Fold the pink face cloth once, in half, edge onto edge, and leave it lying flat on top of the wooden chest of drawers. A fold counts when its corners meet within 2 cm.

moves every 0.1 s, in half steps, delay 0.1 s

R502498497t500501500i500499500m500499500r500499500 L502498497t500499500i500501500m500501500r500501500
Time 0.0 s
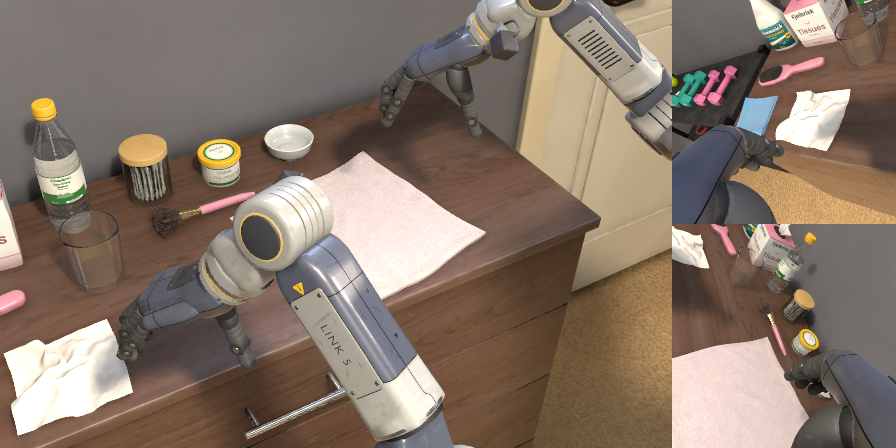C540 R533652484500600500404500528096t515488623i521606624m504606625r487607622l472604602e615653488 L463667399500600500596500472096t515512623i521394624m504394625r487393622l472396602e528669351

R507504500500504500500t500509501i500491501m500491500r500491500l500493504 L511502509500504500500t500491501i500509501m500509500r500509500l500507504
R517514503502512501500t500512501i500487501m500488500r500488500l500491505 L526508527502512501500t500488501i500513501m500512500r500512500l500509505
R524522507502516504500t500515501i500487501m500488500r500488500l501491504 L537514540502518504500t500485501i500514501m500512500r500512500l501509504
R528524507502518504500t500513500i500488500m500488500r500488500l501490504 L539516544502518504500t500487500i500512500m500512500r500512500l501510504
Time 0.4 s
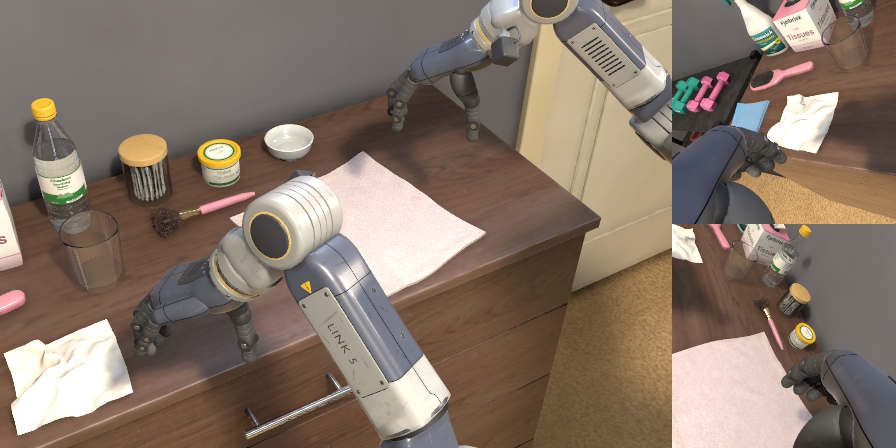C540 R535655485499600500406499533082t515498624i521594625m504596625r488596622l472597606e617654487 L467669403500600500594501467082t515502624i521406625m504404625r487403622l472403606e529670351

R528528507501520503500t500512500i500489500m500488500r500488500l500492502 L543518546501518503500t500488500i500511500m500512500r500512500l500508502
R528532507502520501500t500513500i500490500m500488500r500488500l500487501 L544520548502520501500t500487500i500510500m500512500r500512500l500513501
R529536510502520501500t500512500i500489500m500488500r500488500l500488500 L546524552503522502500t500488500i500511500m500512500r500512500l500512500
R532542509503520502500t500510500i500489500m500488500r500488500l500488500 L548526553502522504500t500490500i500511500m500512500r500512500l500512500
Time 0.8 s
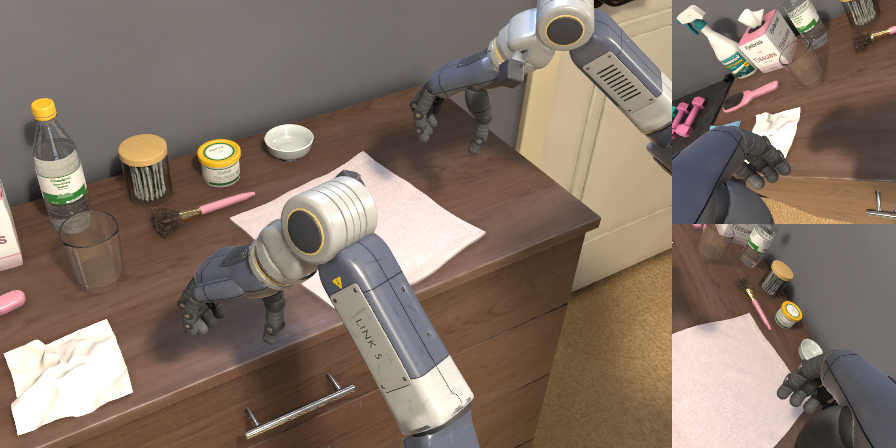C540 R541661487498600502412497546051t515514625i521580626m504581625r488581622l473582609e623661483 L476673414498600502588503453051t515486625i521420626m504419625r488419622l473418609e534673353

R533546510502522504500t500502500i500497500m500499500r500494500l500495500e537542459 L552528558502522504500t500497500i500506500m500505500r500505500l500505500
R536548509502522504500t501514497i500491498m500496499r500496500l500496500 L556530563503522502500t500498500i500504500m500505500r500504500l500504500
R535552511502522504500t500501500i500498500m500499500 L556534563503522502500t500501500m500501500
R533554510502520501500t501511498i500492499m500494499 L553534561502520504500t500494499i500505499m500503499r500502500
